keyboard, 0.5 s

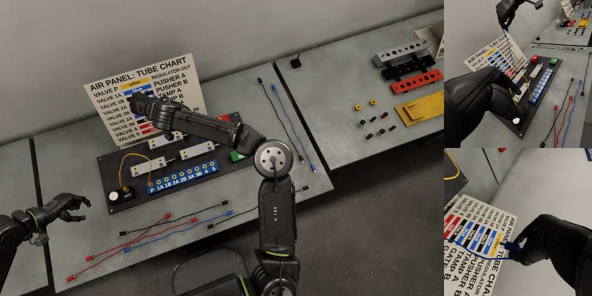R -245 800 450, 0 71 70, -100 0 0, 4, tips 12 27 104, 13 50 105, 6 38 55, -8 35 49, -18 34 44. L -406 841 116, 41 91 -11, -26 0 -97, 14, tips 12 -21 105, 13 -58 105, 5 -37 62, -8 -34 55, -18 -33 50. Base. Camera 1220, -1 94 35, 100 1 0

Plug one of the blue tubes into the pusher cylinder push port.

R> x4
